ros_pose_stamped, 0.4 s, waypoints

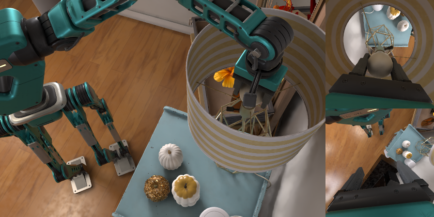R 280 47 1356, 0 0 -100, 0 100 0, 94. L 406 608 1145, 0 0 -100, -81 -58 0, 60. Camera 684 348 1809, -44 7 -89, 35 93 -10
right_pose: {position: {x: 0.2796, y: 0.0467, z: 1.3564}, orientation: {x: 0.000, y: 1.000, z: 0.001, w: 0.000}}
right_gripper: {position: 0.0940}
left_pose: {position: {x: 0.4061, y: 0.6075, z: 1.1451}, orientation: {x: 0.889, y: -0.457, z: 0.000, w: 0.001}}
left_gripper: {position: 0.0599}

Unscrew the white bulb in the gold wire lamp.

right_pose: {position: {x: 0.2800, y: 0.0468, z: 1.3563}, orientation: {x: 0.000, y: 1.000, z: 0.001, w: 0.000}}
left_pose: {position: {x: 0.4046, y: 0.6060, z: 1.1452}, orientation: {x: 0.999, y: -0.035, z: 0.001, w: 0.000}}
left_gripper: {position: 0.0562}
